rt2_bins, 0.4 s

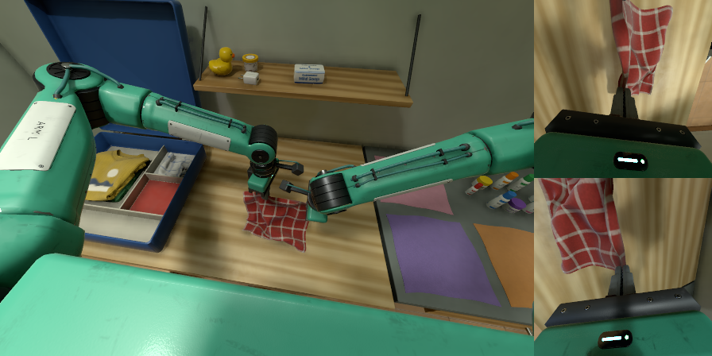R 460 -73 112, 41 5 -91, 91 0 41, 2. L 470 68 120, -1 -3 -100, -97 26 0, 2. Base. Head 9 52. Camera 130 11 643, 61 9 -79, 15 -99 0

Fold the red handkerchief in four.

0 146 124 105 128 100 128 255 150 122 105 126 127 125 255 128 128 128 128 128
